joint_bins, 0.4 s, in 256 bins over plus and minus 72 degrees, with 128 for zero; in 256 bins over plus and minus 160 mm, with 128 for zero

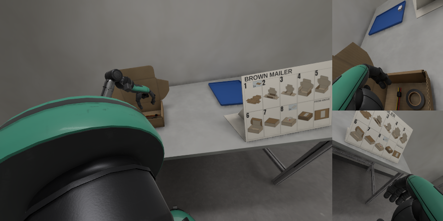R joints 12 37 14 132 62 -87 -9, 441 -240 953, 14 10 -98, 81 56 17, 42, tips 15 18 124, 21 75 125, 4 75 125, -12 76 122, -28 78 109. L joints -23 37 74 114 72 -94 -26, 261 581 936, -1 0 -100, -100 -3 1, 55, tips 15 -12 125, 23 -81 126, 6 -82 126, -10 -40 66, -21 -39 60. Torso joints 225. Base. Head 57 34. Camera 112 74 1286, 36 69 -62, 83 -54 -12

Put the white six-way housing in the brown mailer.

128 128 128 128 128 128 128 112 128 128 128 128 128 128 128 128 128 128 128 128 128 128 128 136 142 104 127 133 134 129 145 128 128 128 128 128 128 128 128 128 128 128 128 128 128 128 128 128 128 128 128 128
